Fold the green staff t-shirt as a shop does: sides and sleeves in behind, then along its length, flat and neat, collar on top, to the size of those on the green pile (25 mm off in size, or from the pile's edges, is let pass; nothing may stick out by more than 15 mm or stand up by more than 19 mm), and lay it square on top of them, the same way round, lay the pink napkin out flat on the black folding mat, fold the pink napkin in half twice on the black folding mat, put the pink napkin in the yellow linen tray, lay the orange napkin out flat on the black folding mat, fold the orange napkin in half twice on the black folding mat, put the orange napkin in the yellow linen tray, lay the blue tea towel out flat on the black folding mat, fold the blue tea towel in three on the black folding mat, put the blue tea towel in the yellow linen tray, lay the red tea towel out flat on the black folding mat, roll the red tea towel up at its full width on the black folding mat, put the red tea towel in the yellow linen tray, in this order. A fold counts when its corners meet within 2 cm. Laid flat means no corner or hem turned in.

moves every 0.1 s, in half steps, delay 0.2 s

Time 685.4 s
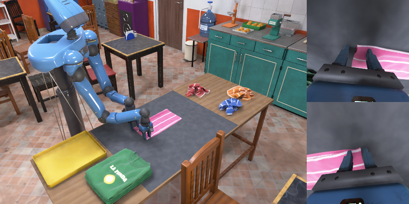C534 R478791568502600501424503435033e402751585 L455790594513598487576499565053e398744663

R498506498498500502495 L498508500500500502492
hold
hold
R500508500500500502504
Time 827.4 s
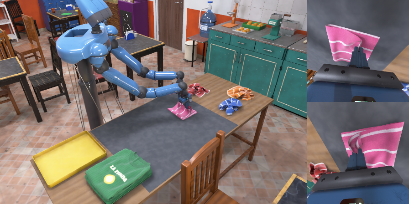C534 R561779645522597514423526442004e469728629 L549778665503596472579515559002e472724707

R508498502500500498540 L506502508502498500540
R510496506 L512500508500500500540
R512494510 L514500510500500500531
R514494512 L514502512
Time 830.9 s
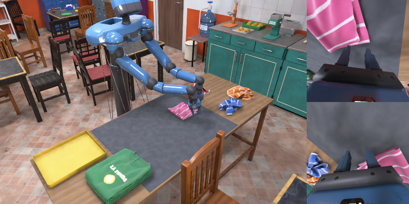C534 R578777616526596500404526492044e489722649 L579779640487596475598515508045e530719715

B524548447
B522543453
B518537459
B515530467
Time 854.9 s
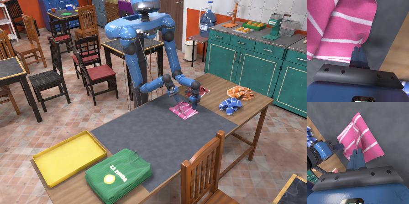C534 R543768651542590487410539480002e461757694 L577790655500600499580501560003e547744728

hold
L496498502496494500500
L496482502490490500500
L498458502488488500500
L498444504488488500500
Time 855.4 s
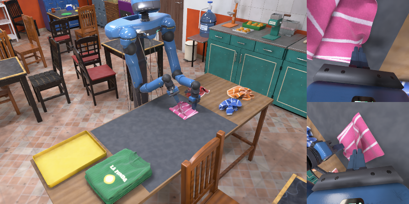C534 R543768651542590487410539480002e461757694 L577790656500600498579501562003e546745729

L498450504488488500500
L498464502488488500500
L500482500
L502494500498498500500
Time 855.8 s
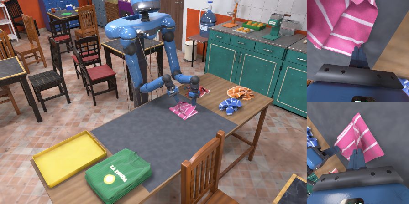C534 R543768651542590487410539480002e461757694 L576780656501599489573507568003e546747732

hold
L500500500
hold
hold
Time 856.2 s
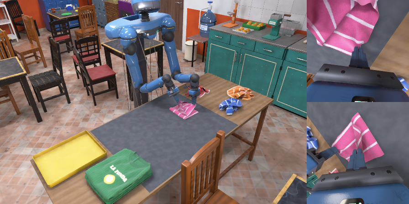C534 R543768651542590487410539480002e461757694 L577778656501599485570510570003e545747733

hold
R498494492502508500500 L502492498498486500500
R494486484506518500500 L506480498494472500500
R492476474506522500500 L510466498494468500500
R491466466506522500500 L512456500494468500500
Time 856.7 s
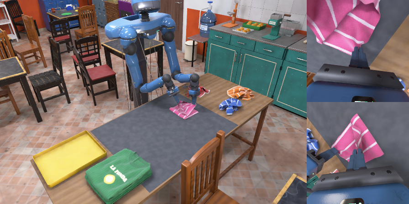C534 R543767649541590486409539484002e461757694 L577777656502599484565511575003e545747733

R489460458506522500500 L514446500494470500500
R489456454508520500500 L516444500494470500500
R489456454508520500500 L516444496494468500500
R489460454506522500500 L516450494492468500500
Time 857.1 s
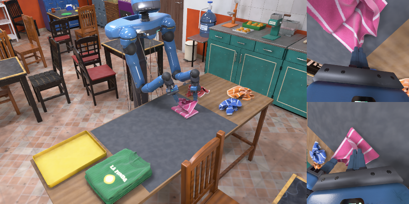C534 R541760641539591484408540502002e466755689 L580766656506598480545515588003e546746732

R491464458502522498500 L514456494490472498500
R491466460498520496500 L514460496488474498500
R493468460496520496500 L512460496488474498500
R495470458496520494500 L512462494488474498500
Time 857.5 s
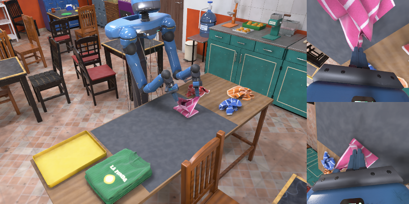C534 R539751631537591481410540518002e471752682 L583756654512596476524521595003e548744729

R495470456498518494500 L512464492486474496500
R495468454498520496500 L512464490486474496500
R497468454496520496500 L512462490486474498500
R497470456496520496500 L514464492486474498500
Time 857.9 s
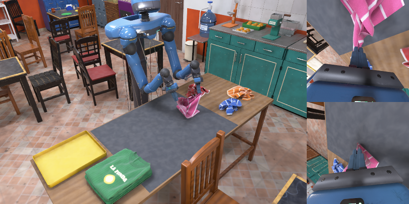C534 R537744622538589474415544530002e474750677 L586747653520593469505530595003e549743728

R497468456498520494500 L514464492486474496500
R495466456498520494500 L512464492488474498500
R495462456498518492500 L514462488486474500500
R499460454498518490500 L516458484482474504500
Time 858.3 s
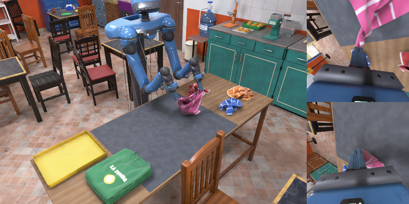C534 R536737612536587467423548542002e477746671 L589739651528589465487540591003e549742726

R499460450498518488500 L518454482480476506500
R499460448498518488500 L520452480480476506500
R499460452498518488500 L520454480480474504500
R501464458498518488500 L518458482480474504500
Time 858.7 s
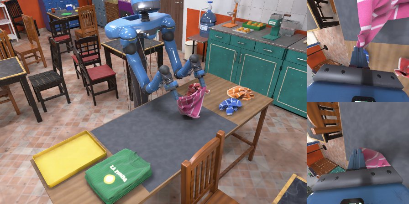C534 R536729601538584461433554551002e480742664 L593730647533585459469551580003e551739722

R501472468498518488500 L512470486480474506500
R500480480498516488500 L508480492482476506500
R500488490498510492500 L504488496490486502500
L500494500496496500500
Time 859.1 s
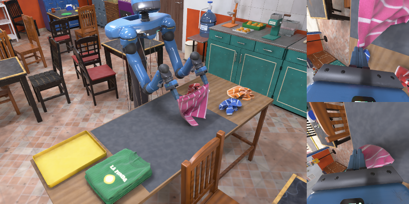C534 R536722592540580455446560559002e481738658 L596722644538580454452560564003e552736719

hold
hold
hold
L500500500
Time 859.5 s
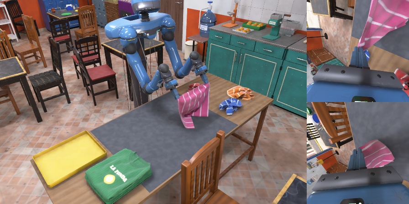C534 R536721592540579453449562560002e481738658 L596721643540579452449562560003e552736718

hold
hold
hold
R500492502e500492500 L500492500e500492500
R500478502e500478500 L500478500e500478500
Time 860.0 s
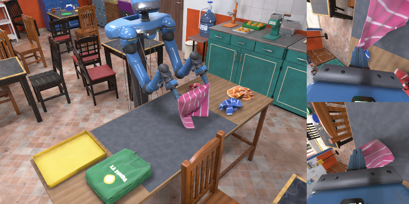C534 R536721592540579453449562560002e481738658 L596721643539579453449562560003e552736719

R500462500e502462498 L500462502e500464498
R498450500e504454494 L498450502e502456496
R498450502e504454494 L500450502e502454494
R500458502e502458498 L500458500e500458498
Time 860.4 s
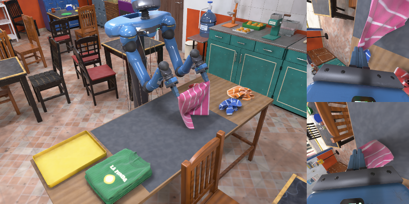C534 R536715592540579453449562560002e482733658 L597715643539579453449562560003e552731718

R500462500e500460500 L500462500e500460500
R500460500e500460498 L500460500e500460500
R500460500e500460500 L500460500e500460500
R500464500e498462502 L500464500e498462502
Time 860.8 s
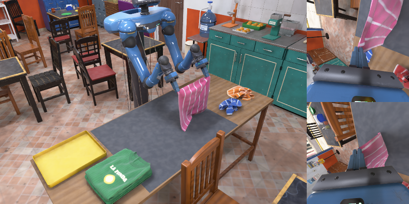C534 R536705592540579453449562560002e482724657 L597705643539579453449562560003e553722718

R498474502e494468506 L498474502e496468506
hold
hold
hold
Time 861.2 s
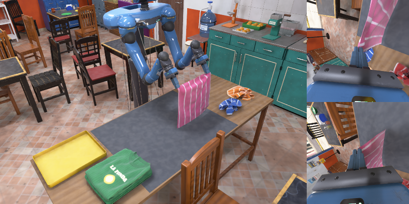C534 R535698592540579453449562560002e482716658 L596698643539579453449562560003e552714718

R502498498
hold
hold
hold
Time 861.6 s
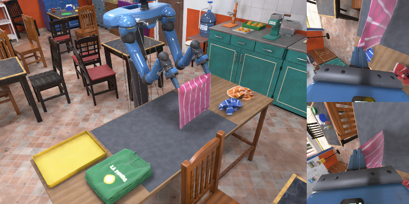C534 R536699592540579453449562560002e481715658 L596699643539579453449562560003e552713719

hold
hold
hold
hold
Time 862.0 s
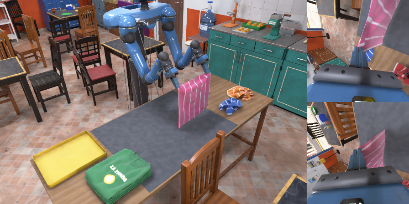C534 R536699592540579453449562560002e481715658 L596699644539579453449562560003e552713719

hold
hold
hold
hold
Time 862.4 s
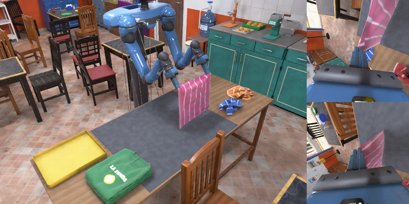C534 R536699592540579453449562560002e481715658 L596699643539579453449562560003e552713719

hold
hold
hold
hold
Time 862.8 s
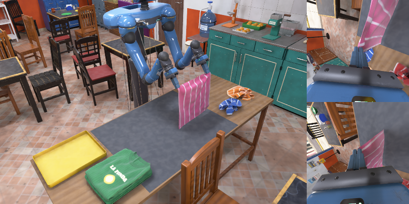C534 R536699592540579453449562560002e481715658 L596699643539579453449562560003e552713719

hold
hold
hold
hold
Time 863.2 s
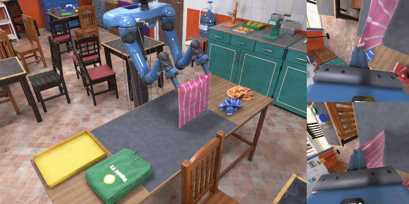C534 R536699592540579453449562560002e481715658 L596699643539579453449562560003e552713719

hold
hold
hold
R508494484 L514496488
R516494470502500500500 L524494480502500500500
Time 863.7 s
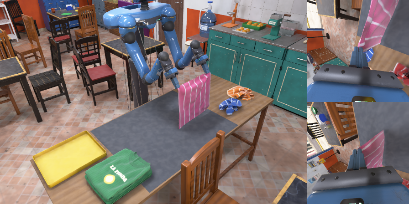C534 R536699592540579453449562560002e481715658 L596699643539579453449562560003e552713719

R506504482504500502500 L514504492504500502500
R490518506504500504500 L496518510504500504500
R478528524504500504500 L480528526504500504500
R471532534504500504500 L471530534504500504500
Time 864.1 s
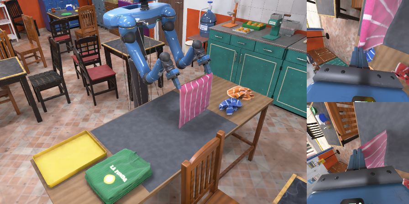C534 R537699588539580454449560561002e483713656 L600699641539580454449560561003e554711717

R467532535504500504500 L469534536504500504500
R469532532504500504500 L471536534504500502500
R474536530506500504500 L473538534506500504500
R474538528506500504500 L475538534506500504500
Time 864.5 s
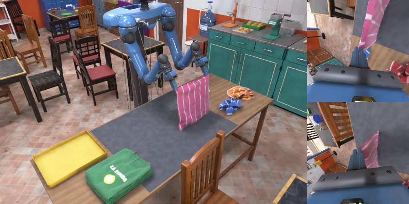C534 R532706594537582457447557563002e479718661 L594706647536582456447557563003e551717722

R472538530504500504500 L475536534504500504500
R469538534504500504500 L471536534504498504500
R469540536504500504500 L469538534506498504500
R469542536504500504500 L469540536506500504500
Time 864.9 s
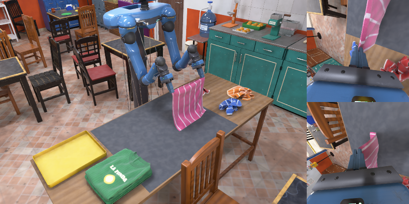C534 R526714600535585460445553565002e473724667 L589714655534585459446553565003e547722729

R469542534504500504500 L469542536
R471544534504500502500 L471544536502500502500
R471544534504500502500 L471546534504500502500
R471542536 L469546534504500502500
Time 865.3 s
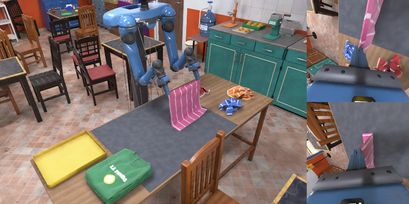C534 R519723608532587462444550566002e467729675 L582723662532587462444550566003e542728738

R471544536502502504500 L469546536502500502500
R469548536504500504500 L467546537502500502500
R469548538504500502500 L469546538504500504500
R469544536502500502500 L469546536
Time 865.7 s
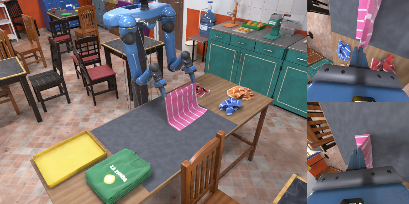C534 R513733616531588464443547567002e459734686 L576733670531588464443548567003e536733749

R471544536502500502500 L469546536502500502500
R471544536502500502500 L471544538502500502500
R469544536502500502500 L471544536502500502500
R467546533 L469546536502500502500
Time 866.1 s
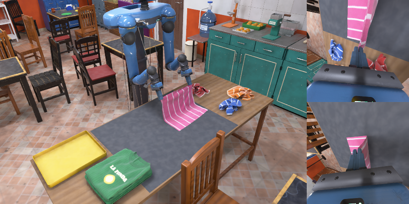C534 R506743624529589466442545568002e450736697 L569744678529589466442545568003e531735762

R469548534502500502500 L471546536502500502500
R469546534 L471544534
R469546534 L471544534502500502500
R471544534502500502500 L473544534
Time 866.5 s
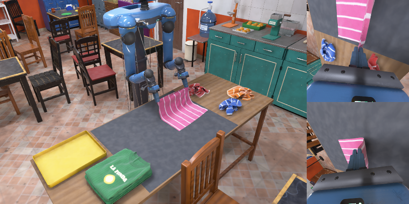C534 R500754632528590467442543569002e441736709 L562754686528590467442543569003e527736775

R471542532 L473542532
R473540532 L473540532502500500500
R473538532 L475538532
R474536530 L478538530
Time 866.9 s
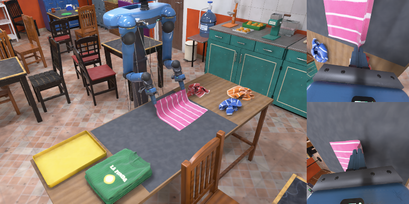C534 R493764639527591468441542569002e434734720 L556764693527591468441542569003e525735787

R476536530502500502500 L476538530500500502500
R476536530 L476536530
R476536530 L474536528502500502500
R473538532 L472538530
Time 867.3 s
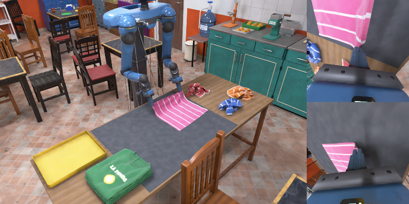C534 R488772646527591469441541570002e428731730 L551772700527591468441541569003e524733797

R471540534 L469542534
R469542538 L467544533
R469540536 L469540532
R476532526 L476530526
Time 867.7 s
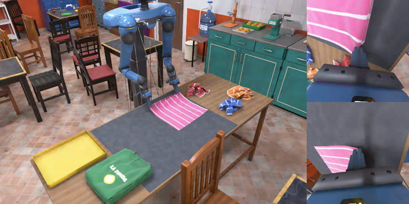C534 R482781653526591469441541570002e423727738 L545781707526591469441540570003e526731805

R488518514 L488516514
hold
hold
hold
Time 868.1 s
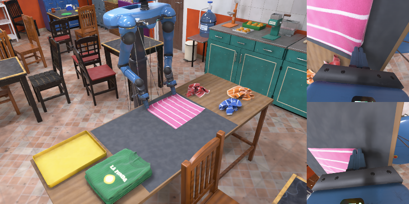C534 R477788659526591469441541570002e421723745 L540788713526591469441541570003e530729810

hold
hold
R498500500502500500500 L498498504
R498500500 L496498508
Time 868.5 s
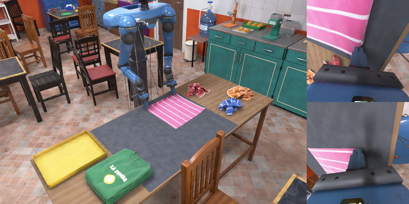C534 R477788659526591469441541570002e421723745 L540788712526592469441540570003e530729810

R498500502502500502500 L494500508502500502500
R498500502502500502507 L494500508502500502507
hold
R500498498500500500513 L500500502502500500513
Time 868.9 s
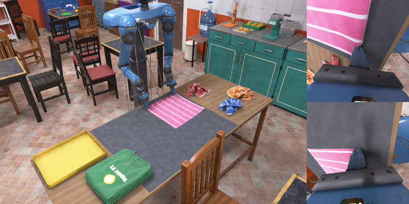C534 R477788659526592470441539570002e421723745 L539788714525592470441539570003e531728811

R502496496 L504498498
R504496494500500500518 L506498496500500500511
R504498494 L506496494
R504498494 L504496494
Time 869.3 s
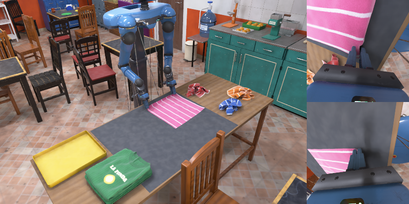C534 R477787659526592471440539570002e422723744 L539787714525592471441539570020e531728811

R504498496 L502496494
R504498498
R500498500 L500498500
R496498504 L498498504
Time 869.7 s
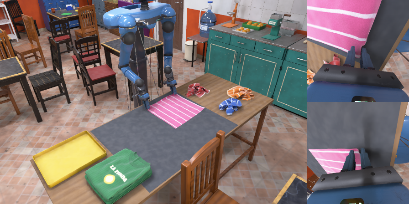C534 R478787657526592471440539570020e422724743 L540787713525592470441539570020e530729810

R492498510 L494498508
R490498512 L490500510
R490498512 L490500512
R490498512 L492498512
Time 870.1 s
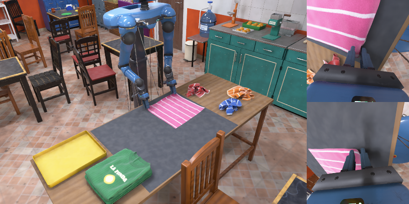C534 R477786659526592471440539570020e422723744 L539786714525592470440539570020e530728811

R490494514 L492494512
R490492512 L490490510
R490486510 L492486510
R494482506502500502510 L496482508502500502510
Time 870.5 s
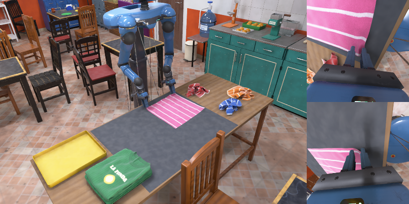C534 R475785661526592471440539570020e421721747 L537786717525592470441539570020e533727813

R506470496506500506500 L506470496506500506500
R518460486512500510520 L516460484512500510520
R530458476516500514500 L524458472516500512500
R539466467516500514516 L533464463516500512519
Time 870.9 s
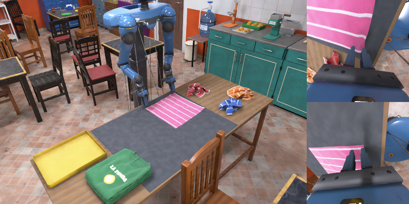C534 R475780662523594473439535571020e420721747 L537780717522594473439535571020e532727813

R547482457514500512500 L541480455514500512500
R551498451512500510500 L545498449512500510500
R559508445510500508500 L549508443510500508500
R565510439510500508507 L555512437510500506507
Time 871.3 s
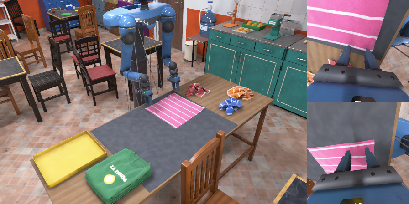C534 R484774654514598484437521574043e427731729 L545774708513598484437521575043e524733797

R563512437510500508500 L559512435510500506500
R561512437510500508500 L557512437510500508500
R555512441510500508500 L551510443510500508500
R549510449510500508506 L545510453508500508506
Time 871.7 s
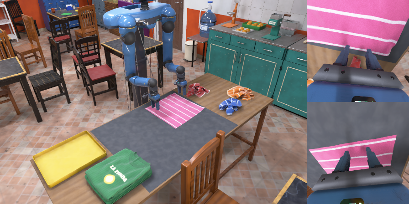C534 R497777640507599491436511576050e442736708 L557777694507599491436511576050e527736776

R535508467510500506500 L533508467508500508500
R520504480508500506500 L520506480508500506500
R508500490 L508502492
L502498498502500500500
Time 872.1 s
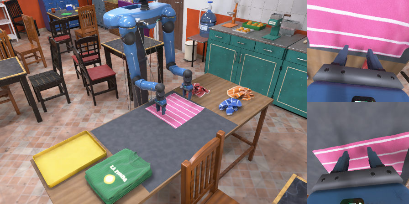C534 R507780630501600499435501576056e455735693 L566779685501600499436501577056e534735759

R500500502500500500500
R500500502
L500502500
R500510500 L502510502500498500500
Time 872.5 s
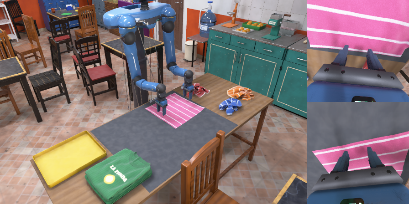C534 R507780630500600500435500576056e457735690 L566779684500600500436500577056e535734756

R498520502500498500500 L502520504
R498530504 L502530506498498500500
R498534504500498500500 L500536508500496500500
R500530502500496500500 L500532506500496500500
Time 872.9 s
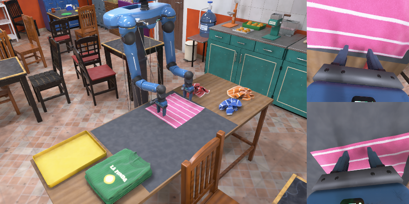C534 R507783630500600501435500576056e456735690 L567783684500600500435500576056e535734756

R500524502 L500522504
hold
R500502500 L500502500
hold
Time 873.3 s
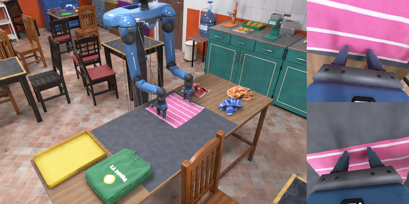C534 R507789630500600501433499575056e456735691 L567789686500600500433500575056e534735758

hold
R498504500 L502504500
R498510502 L502510500
R496510502 L500512500
R496508502 L500510500
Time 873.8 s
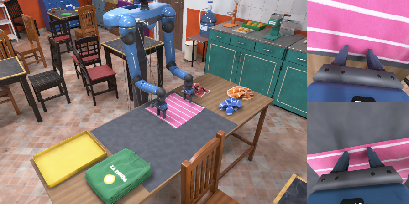C534 R507790630500600501433499575056e456735691 L567790686500600500433500575056e534735758

R498506500
hold
hold
R498506500500500500490 L500506500500500500490
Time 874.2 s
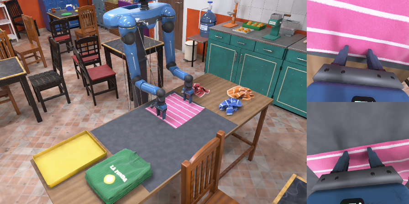C534 R506791631500600500433500574056e455735692 L567791686500600500433500575056e534735758

R498506502500500500490 L500506500500500500490
R498506502500500500490 L500506500500500500490
hold
hold
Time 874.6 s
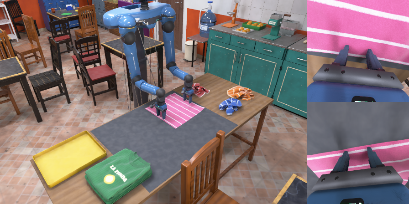C534 R506791631500600500433500574051e455735692 L567791686500600500433500575047e534735758

hold
R500506500502500500492 L500506500500500500490
L500506500500500500490
R500506500500500500500 L500506500500500500490
hold
